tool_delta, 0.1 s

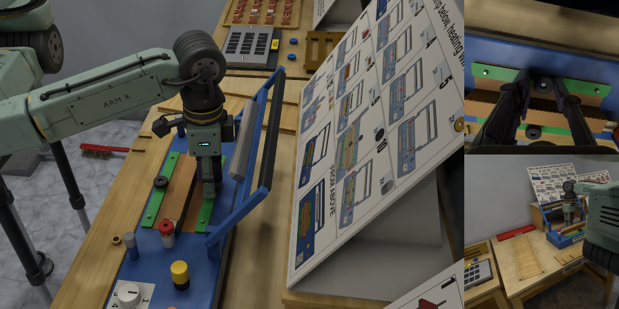R -61 574 612, 0 100 1, 2 1 -100, 32. Base. Camera 660, -2 64 77, 100 4 0

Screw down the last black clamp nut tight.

R500500500500500500491 B500500500
